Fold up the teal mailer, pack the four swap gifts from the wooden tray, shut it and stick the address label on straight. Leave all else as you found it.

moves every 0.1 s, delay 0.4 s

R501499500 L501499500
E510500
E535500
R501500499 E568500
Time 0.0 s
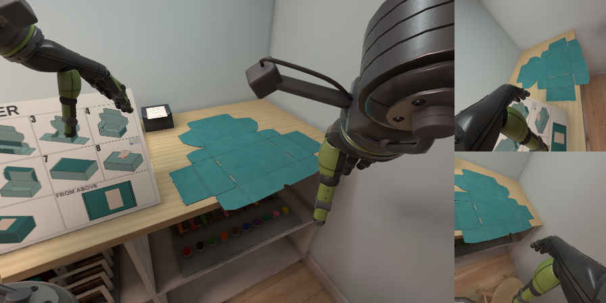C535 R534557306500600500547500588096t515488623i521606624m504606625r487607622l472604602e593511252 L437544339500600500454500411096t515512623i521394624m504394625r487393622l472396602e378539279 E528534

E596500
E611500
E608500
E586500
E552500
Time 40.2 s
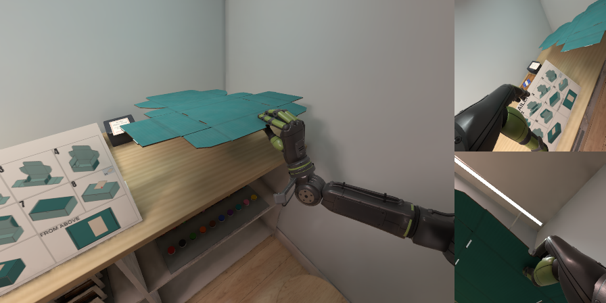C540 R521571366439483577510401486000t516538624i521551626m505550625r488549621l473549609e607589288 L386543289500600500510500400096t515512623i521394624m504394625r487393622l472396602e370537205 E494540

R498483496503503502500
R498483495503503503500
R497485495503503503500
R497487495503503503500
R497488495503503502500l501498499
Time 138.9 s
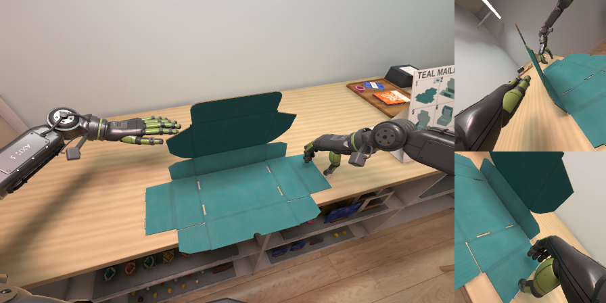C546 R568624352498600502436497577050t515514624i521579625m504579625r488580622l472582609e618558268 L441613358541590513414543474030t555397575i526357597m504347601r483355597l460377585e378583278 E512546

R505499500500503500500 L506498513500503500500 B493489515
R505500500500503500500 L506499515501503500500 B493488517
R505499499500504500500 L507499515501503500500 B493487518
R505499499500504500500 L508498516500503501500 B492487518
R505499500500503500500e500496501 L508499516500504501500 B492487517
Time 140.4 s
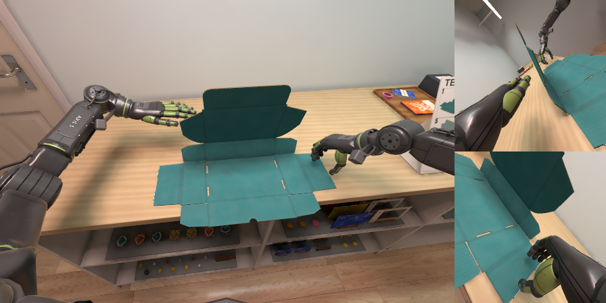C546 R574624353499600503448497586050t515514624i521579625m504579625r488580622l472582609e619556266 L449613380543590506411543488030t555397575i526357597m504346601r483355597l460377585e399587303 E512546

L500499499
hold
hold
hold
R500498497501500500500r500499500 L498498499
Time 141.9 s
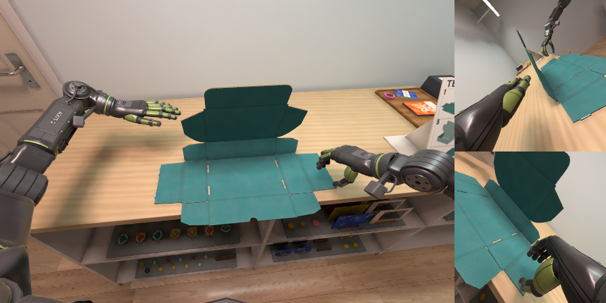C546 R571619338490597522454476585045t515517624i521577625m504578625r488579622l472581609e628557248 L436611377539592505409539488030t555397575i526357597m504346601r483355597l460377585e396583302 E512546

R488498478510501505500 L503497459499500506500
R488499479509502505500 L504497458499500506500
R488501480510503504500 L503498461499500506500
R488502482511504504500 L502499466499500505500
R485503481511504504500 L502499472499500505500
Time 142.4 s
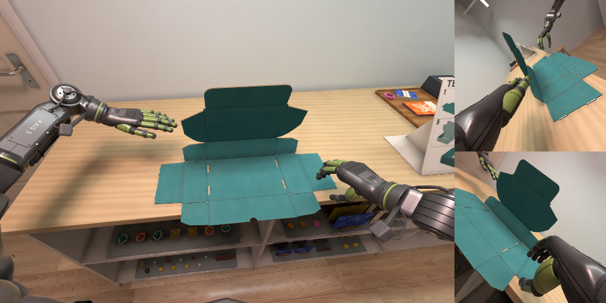C546 R565617327482591537459459581045t515517624i521577626m504577625r488578622l472580609e631564233 L434612365529595504405530487030t555397575i526357597m504346601r483355597l460377585e385582291 E512546

R481504479512505504500 L502499478499500505500
R479505478513505505500e495521494 L505500485499501506500
R477506479514505505500 L511503492499501507500
R476507480514505504500 L520505497499501507500
R476507481513505504500 L528508499499501507500
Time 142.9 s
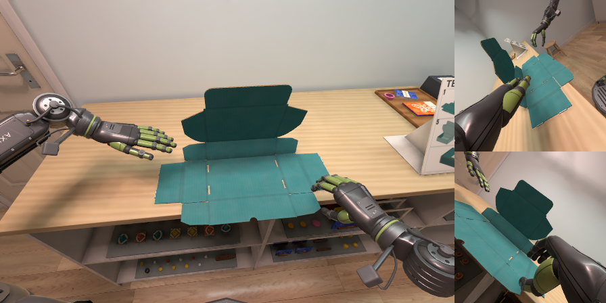C546 R557617317478579557469439573044t515517624i521577626m504577625r488577622l472579609e630572223 L435611345517598503402517487030t555397575i526357597m504346601r483355597l460377585e373572277 E512546

R476507484513505504500 L535511500499501507500
R476509487513505504500 L540514501499501507500
R478509490513505504500 L542514502499501507500
R480508492513504504500 L541514502499501507500
R481509494513504504500 L536514502500501507500
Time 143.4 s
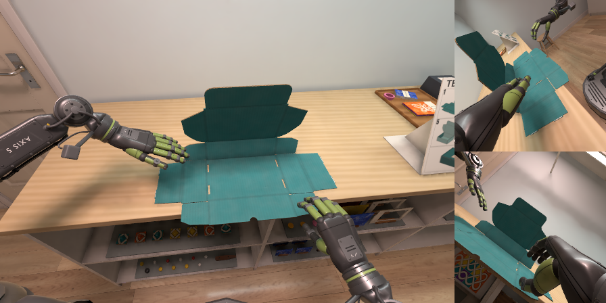C546 R544620307479560577482420557044t515517624i521577626m504577625r488577622l472579609e625588221 L445615342504600501401504488030t555397575i526357597m504346601r483355597l460377585e375574280 E512546

R482510496512504503500 L530513502500501507500
R483511498510503502500 L522512501500500505500
R485512499510503501500 L515511500500500503500
R487513499511503501500 L510511500
R487515500511503502500 L509510500500500501500
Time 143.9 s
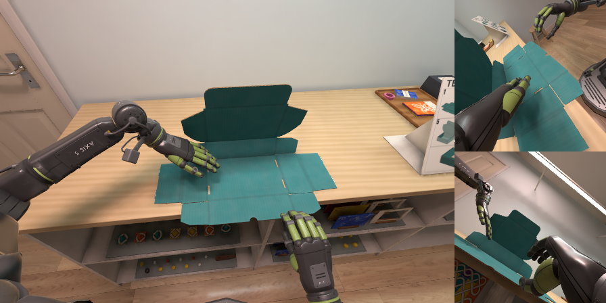C546 R534624303482539590492408539044t515517624i521577626m504577625r488577622l472579609e612608220 L464622343491600499401491490030t555397575i526357597m504346601r483355597l460377585e389586295 E512546

R486516501510503502500 L508509499500500501500
R487516503510504502500 L506508500500500502500
R491511503507503501500 L504506499
R496504501503501500500 L502502499
hold
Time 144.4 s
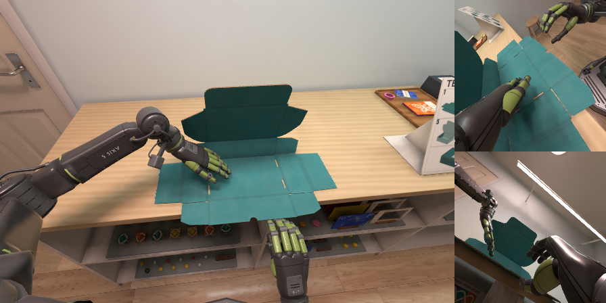C546 R526630303487519597497402519044t515517624i521577626m504577625r488577622l472579609e599620222 L472629343485599498402485490030t555397575i526357597m504346601r483355597l460377585e397590300 E512546

hold
R501500506501500500500 L501501499
R501501513502500500500 L501504499
R500502516502500500500 L501506499
R500501516502500500500 L501506499
R500500515502500500500 L502506498
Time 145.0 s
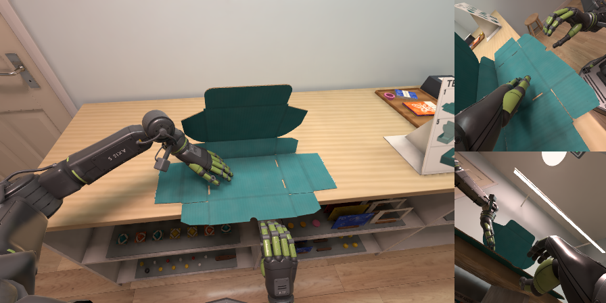C546 R522635304490509599499400509044t515517624i521577626m504577625r488577622l472579609e591626225 L474632343483599498402483490030t555397575i526357597m504346601r483355597l460377585e399591301 E512546

R501500514502500501500 L502506498m500501501
R501500515502500501500 Lm500501502
R500501514502500500500 Lm500501502
R500500509 Lm500502503
Lm500504504
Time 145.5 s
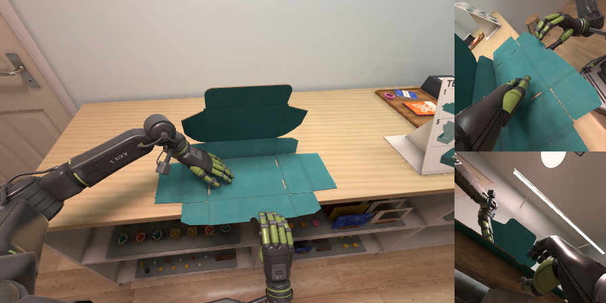C546 R522636312490505599499400505044t515517624i521577626m504577625r488577622l472579609e588627231 L475635343484599498402484490031t555397575i526357597m504345600r483355597l460377585e399592300 E512546

Lm500505506
Lm500505506
Rt500505500i500494500m500495500r500494499l500495500
Lm500506507
Ri500494500m500495500r500494500l500495500
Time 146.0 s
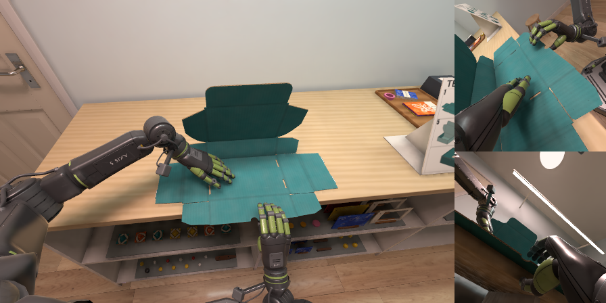C546 R522636318490502600500400502044t515517624i521577626m504577625r488577622l472579609e586628235 L475635343485599499402485490031t555397575i526357597m504344598r483355597l460377585e399593300 E512546

Rt500504500i500494500m500495500r500496500l500495500 Lm500506507
Rt500504500i500494500m500495500r500496500l500495500
Rt500504500i500494500m500495500r500495500l501495500 Lm501507507
Rt500504500i500494500m500495500r500495500l501495500 Lm501507508
Rt500504500i500494500m500495500r500495500l500495500
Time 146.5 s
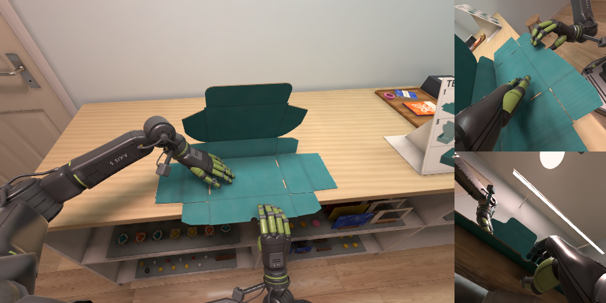C546 R522636318490502600500400502034t515522624i521571626m504572625r488571621l472574609e586628235 L475635343486599499402486490031t555397575i526357597m504345600r483355597l460377585e399593300 E512546

Rt500505500i500494500m500495500r500495500l500495500
Rt500505500i500494500m500495500r500495500l500495500 Lm500507508
Rt500505500i500494500m500495500r500495500l500495500
Rt500505500i500493500m500495500r500495500l500495500 Lm500506507
Rt500505500m500494500r500495500l500495500 Lm500507508
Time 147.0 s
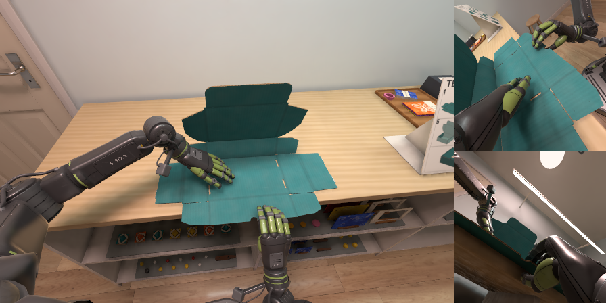C546 R522636318490502600500400502022t515527624i521562626m504565625r488564622l473567609e586628235 L475635343486599499402486490031t555397575i526357597m504345601r483355597l460377585e399593300 E512546

Rt500505500i500498499m500494500r500495500l500495500
Rt500505500i500499499m500494500r500495500l500495500 Lm500508508
Rt499505500i500499499m500499499l500496500 Lm501509508
R501501500t500502499i500496499m500498499r500499500l500495500 Lm501508508
Rt501513495i499489496m500495497r500497499l500495500 Lm501507507
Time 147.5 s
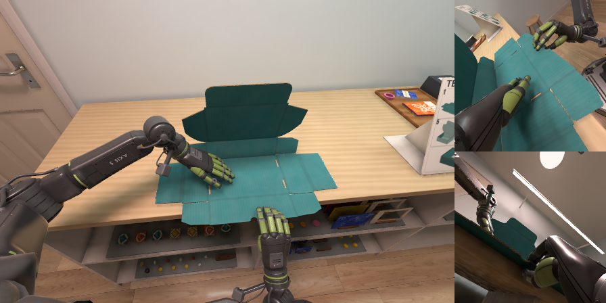C546 R522636318490502600500400502005t515535625i521554627m504556626r488556622l472558609e586628235 L475635344486599499401486490030t555397575i526357597m504346601r483355597l460377585e399593300 E512546

Rt503524489i499483493m500492496r500496498
Rt504532484i498479490m501490495r501495497l502497499
Rr501495498l502497499
R502501500498500500500
R501498500492500500500t503530485r501496498 Lm501508508
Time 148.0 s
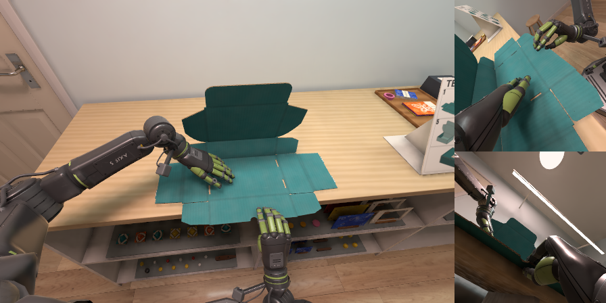C546 R522636318490502600500400502000t515538624i521552626m504553626r487553622l472552610e586628235 L475635344486599499401486490030t555397575i526357597m504346601r483355597l460377585e399593300 E512546

R500494500485500499500r501496498e515493492
R500492501481500499500 Lm501508508
R500490501481500499500
R500490501481500499500 Lm501508509
R500490502481499498500i497481491m499493496r500498499 Lm501509509
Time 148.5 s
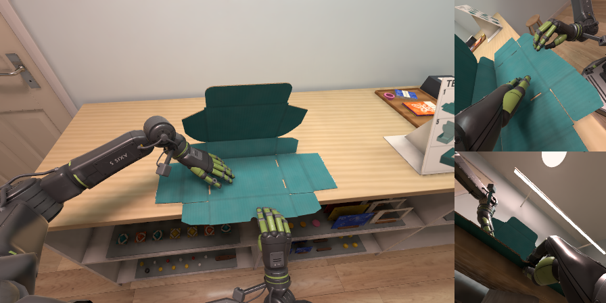C546 R522635318491507599499400507000t516539624i521551626m505552625r488551622l472550610e587627234 L475635344486599499401486490030t555397575i526357597m504346601r483355597l460377585e399593300 E512546

R500490502481499498500 Lm501508509
R500490503481500499500
R500490503483500499500
R499491503484500498500e501498512
R499492503485500498500
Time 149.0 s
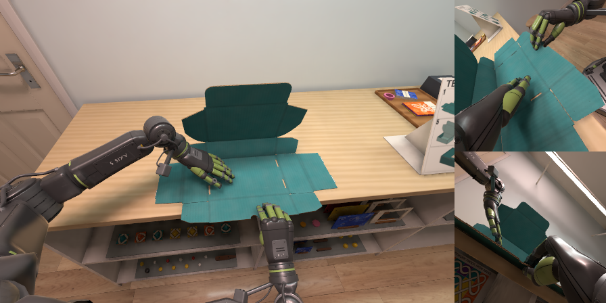C546 R522633319491542590496409542000t516538624i522550626m505551625r488551621l473548609e594624229 L475635344486599499401486490030t555397575i526357597m504347602r483355597l460377585e399593300 E512546

R500492503486500499500 Lm500508508
R500493504486500499500 L498504498
R500493505485500498500
R499493505485500498500
R499494506486500499500 Lm500508507
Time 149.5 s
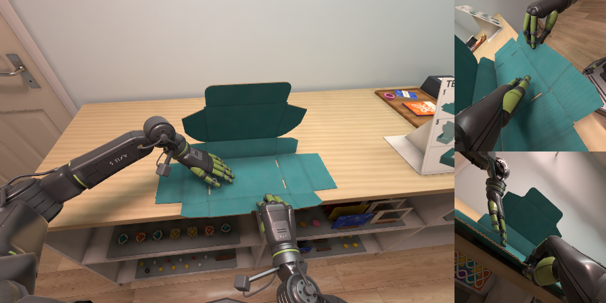C546 R521629320493568573493426567000t516538624i522550626m503551625r488551621l473548609e595623232 L475635344486599499401486490030t555397575i526357597m505347602r483355597l460377585e399593300 E512546

R499494506486500499500e494495528
R499495506485500499500t503532484m501494498
R499495507485500499500 Lm501507508
R499495507486500498500 Lm501507507
R500497504491500499500 Lm501507508
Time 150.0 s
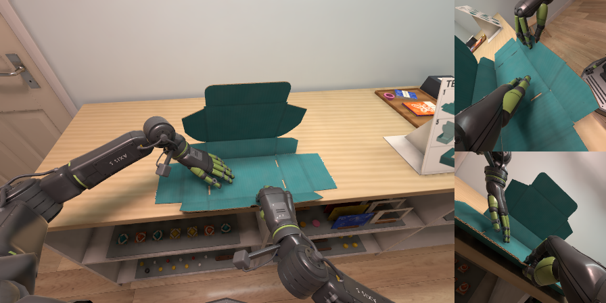C546 R521627322495584554492446584000t516538624i522550626m503551625r488551621l473548609e592622244 L475635344487599499401487490030t555397575i526357597m504347602r483355597l460377585e399593300 E512546

Lm501508509
Lm500509509
Lm500508509
Rt502532484i496480491
hold
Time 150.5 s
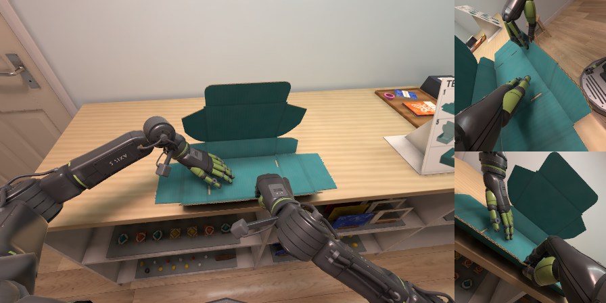C546 R521625325497594534490466594000t516538624i522550626m504551625r488551621l473548609e589619256 L475635343486599499401486490030t555397575i526357597m504347602r483355597l460377585e399593300 E512546

R500500500 Lm500507508
Lm500508508
Lm500509508
Lm500510509
Lm501507507
hold
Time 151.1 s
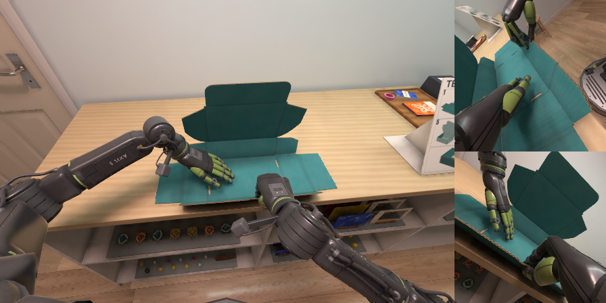C546 R521625325496594533490467594000t516538624i522550626m504551625r488551621l473548609e589619256 L475635344487599499401487490030t555397575i526357597m504347602r483355597l460377585e399593300 E512546

R500499502496500499500
R500498505491500499500
R500497507487500499500
R500497508486500498500
R500497508486500498500
R500498508486500499500
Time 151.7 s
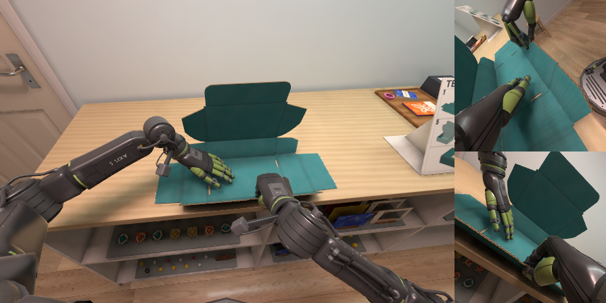C546 R521625325497595532490467594000t516538624i522550626m504551625r488551621l473548609e588619257 L475635344487599499401487490030t555397575i526357597m504347602r483355597l460377585e399593300 E512546

R500498508487500499500
R500498508488500499500
R500498507490500499500
R500499506491500499500
R500499505493500499500e496491512 Lm500508508
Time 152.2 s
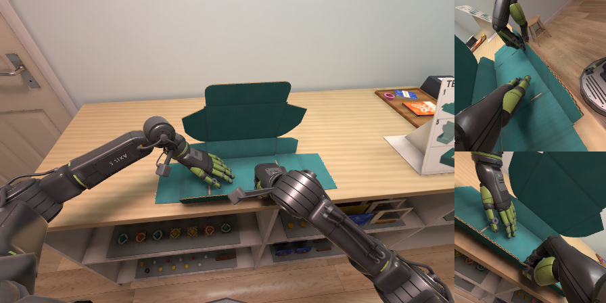C546 R521623328499600508490492599000t516538624i522550626m504551625r488550621l473548609e582615269 L475635344486599499401486490030t555397575i526357597m505346602r483355597l460377585e399593300 E512546

R500499504495500499500
R500499503496501500500e501492508
hold
R500499501500500500500
hold
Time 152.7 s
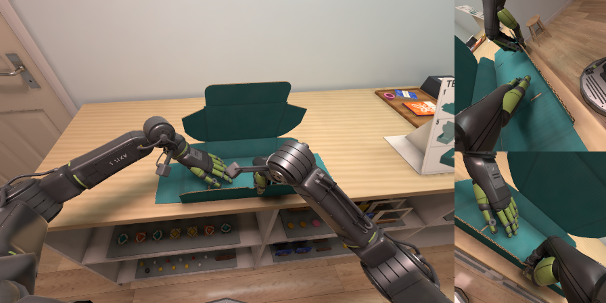C546 R520623331501599490490510599000t516538624i522550625m504551625r488550621l473548609e578611276 L475635344487599499401486490030t555397575i526357597m505347602r483355597l460377585e399593300 E512546

Lm500507508
L493499498499500502500
R500500502 L483490498500500501500
R500501503 L475484498500500499500
Rt503533483 L474482497500500497500m501501501
R501501500 L475484498500500496500m500495495
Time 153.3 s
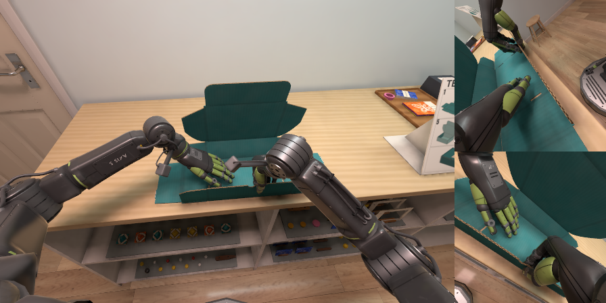C546 R520623331502599486490514599000t516538624i522550625m504551625r488550621l473548609e578609278 L475635343487599499401487490030t555397575i526357597m504347602r483355597l460377585e399593300 E512546

R501501500 L475489499500500496500m500494493
L474493501501500495500m500495494
L470497503501499493500
L467499505501499492500
L465500508501499492500
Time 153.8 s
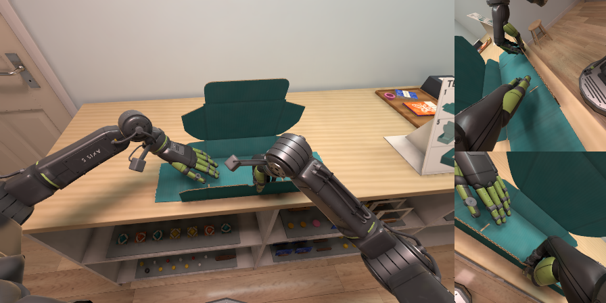C546 R520623332501599487490513599000t516537624i522550625m504551625r488550621l473548609e578609278 L463628342492600499401491490027t555397575i526357597m505352608r483355597l460377585e389587293 E512546

L466500512501499491500
L468500514501499491500
L473500515501498492500
L481501516501498492500
L488503518501499493500
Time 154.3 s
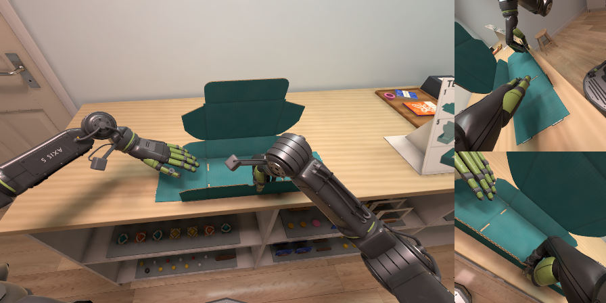C546 R520623333501599487490513599000t516537624i522550625m504551625r488550621l473548609e578609278 L449627345503600501401504489030t555397575i526357597m505347602r483355597l460377585e380582283 E512546

L494506522501500494500
L497509527501500495500
L497513530500500496500
L498514527501500497500
L499515520501500497500
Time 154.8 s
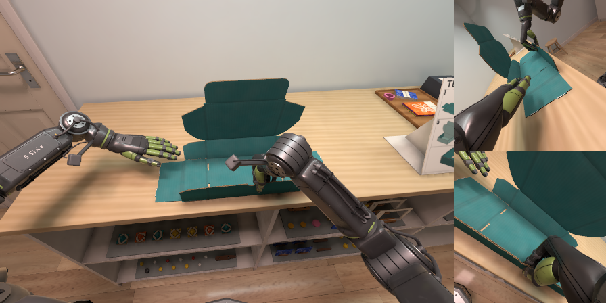C546 R520623333501599487490513599000t516537624i522550625m504551625r488550621l473548609e578609278 L434628355522598503403522486030t555397575i526357597m505347602r483355597l460377585e380583282 E512546

L502513512501500497500
Rt503534482i497480490r500499500 L506510505501500498500
L511509501501500499500
L515509500500500499500
L520508501500500499500
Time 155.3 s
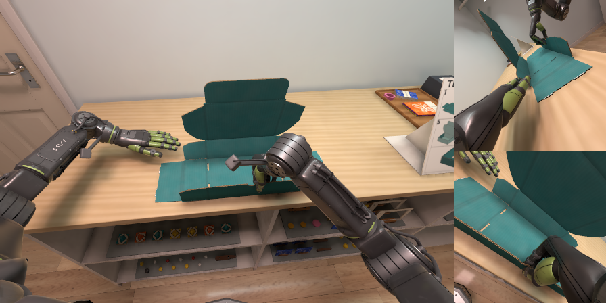C546 R520623332501599487490513599000t516537624i522550625m504551625r488550621l473548609e578609278 L433635369530595504406531487030t555397575i526357597m505347602r483355597l460377585e392590294 E512546

L523507502500499499500
L521506501501500499500
Rt504533483m501495498r500497499 L512503499i501499499
hold
hold
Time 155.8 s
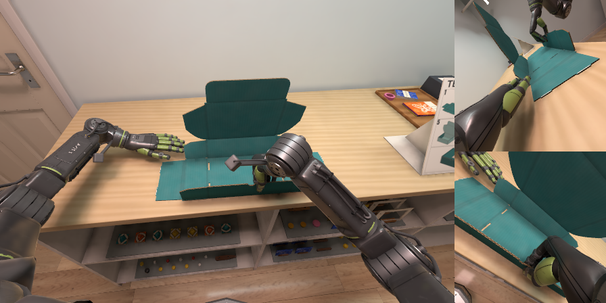C546 R520623332502599487490513599000t515538624i521550626m504551625r488551621l473548609e578609278 L438641371534594504407534487030t555397575i526357597m505347602r483355597l460377585e397594296 E512546

hold
hold
Rt503533483m500496498
L500499498
hold
L500498499
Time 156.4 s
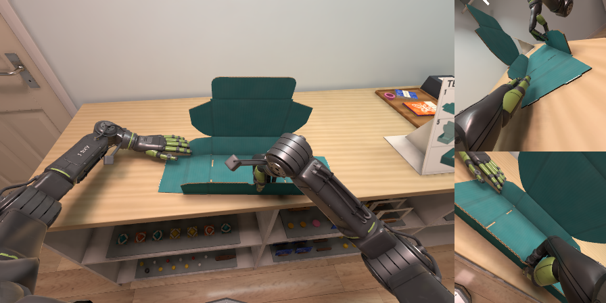C546 R520623332501599487491513599000t516538624i521551626m505550625r488548621l473548609e578609278 L444643371535594505407535487030t555397575i527356596m504347602r483355597l460377585e398595297 E512546

L500498499500500500500
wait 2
L496498499
L491498499
L489497499
L489497498
L489497498
Rt502533483m500497498r501497499 L489497499
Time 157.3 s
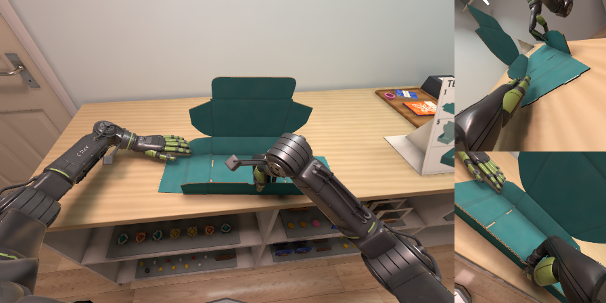C546 R520623333501599487491513599000t516538624i521551626m505550625r488548621l473548609e578609278 L444643371535594505407535487030t555397575i527356596m504347602r483355597l460377585e398595296 E512546

L494497499
L499498499
hold
hold
hold
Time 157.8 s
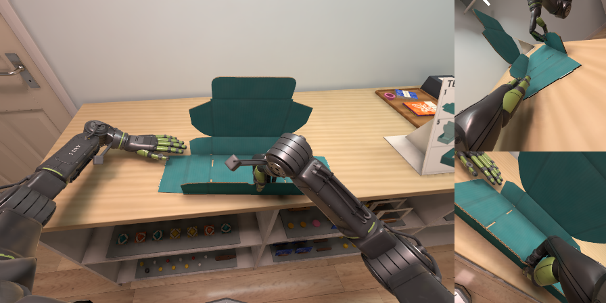C546 R520623333501599487491513599000t516538624i521551626m505551625r488548621l473548609e578609278 L437642371535594505407535487030t555397575i527356596m505347602r483355597l460377585e396594296 E512546

hold
L500499508500501500500
L500499517500502500500
L502499519500502500500
L504499516500502500500
L505499511500502501500
Rm500497499 L506498506500502501500
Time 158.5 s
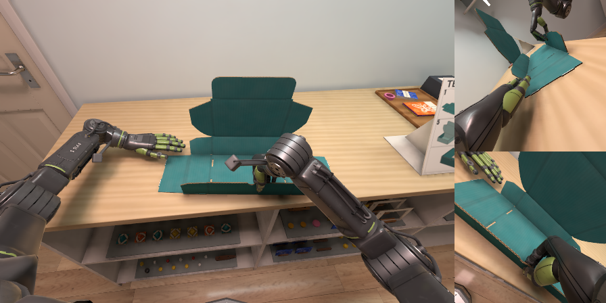C546 R520623333501599487491513599000t516538624i521551626m505551625r488548621l473548609e578609278 L436642374535594505407535488030t555397575i527356596m505347602r483355597l460377585e398593298 E512546

L507499502
L510499501
L514499499
L517499498
L519500497
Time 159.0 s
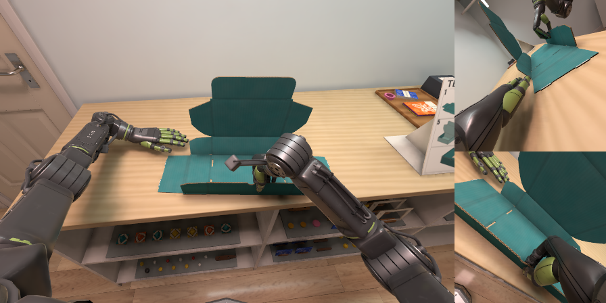C546 R520623332501599487490513599000t516538624i521551626m505551625r488548621l473548609e578609278 L438642381535594503407535491030t555397575i527356596m505347602r483355597l460377585e411588310 E512546

L520500496
L513499497
hold
hold
L501498495
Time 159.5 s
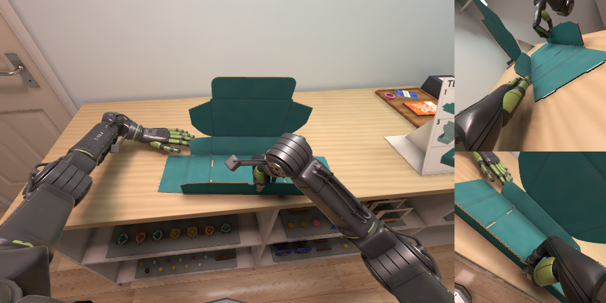C546 R520623332501599487490513599000t516538624i521551626m505551625r488548621l473548609e578609278 L445643381535594503407535491030t555397575i527356596m505347602r483355597l460377585e411590309 E512546

Rm500498499r500497498 L502498491
L502498488
L502498486
L502498484
L502497484500499500500i501501501
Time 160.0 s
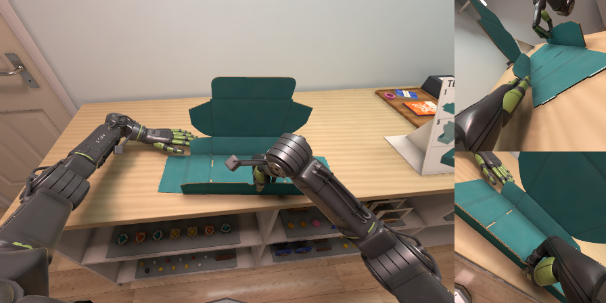C546 R520623332501599487490513599000t516538624i521551626m505551625r488548621l473548609e578609278 L448643380535594503407535491030t555397575i527356596m505347602r483355597l460377585e410592307 E512546

L502497484
L503498483
L505497481500498501500i502500500e486506482
L507496479500496502500i503500499
L509496477500496502500
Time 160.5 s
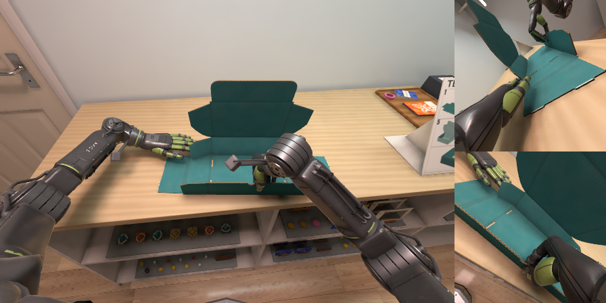C546 R520623332501599487490513599000t516538624i521551626m505551625r488548620l473548609e578609278 L449642372535594503407535490030t555397575i525357597m505347602r483355597l460377585e402595300 E512546

L511497476500496502500i503499499
L512497478500496502500
L513497480500496502500
L513496483500494502500
L513495486499491502500
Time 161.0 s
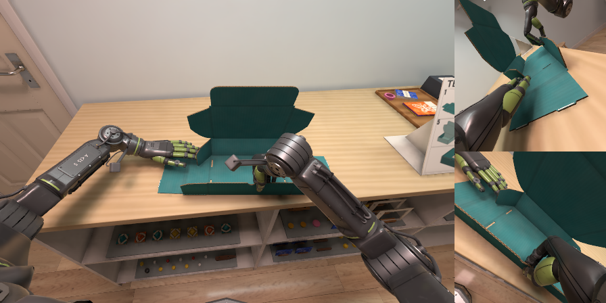C546 R520623332501599487490513599000t516538624i521551626m505551625r488548620l473548609e578609278 L452641361532595505407532484029t555397575i527358597m505347602r483355597l460377585e392597289 E512546

L514494488499490503500i499500500
L515495489499490503500i498500500
L515495491499490503500
L515495492499490503500m501499499
Rm500498500r501496498 L516496493499490502500
